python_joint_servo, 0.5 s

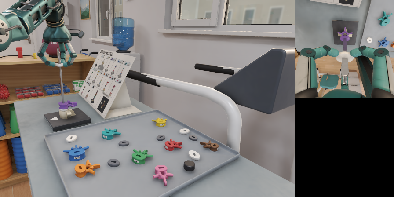R joints -44 35 85 13 -82 163, 447 392 1092, 0 0 -100, -43 -90 -1, 34, tips 0 -26 136, 22 13 136, -22 13 136. Torso joints 844. Base. Camera 272 -439 1231, 55 77 -31, 82 -57 4
arm.servo_j([-0.773, 0.615, 1.487, 0.225, -1.433, 2.841])
arm.gripper.move(0.034)
arm.move_thumb(0.000, -0.026, 0.136)
arm.move_index(0.022, 0.013, 0.136)
arm.move_middle(-0.022, 0.013, 0.136)
torso.move(0.844)
base.move(0.000, 0.000, 0.000)

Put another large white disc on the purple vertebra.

arm.servo_j([-0.774, 0.605, 1.475, 0.225, -1.410, 2.836])
arm.gripper.move(0.031)
arm.move_thumb(0.000, -0.025, 0.135)
arm.move_index(0.021, 0.011, 0.135)
arm.move_middle(-0.021, 0.011, 0.135)
base.move(0.000, 0.000, 0.001)
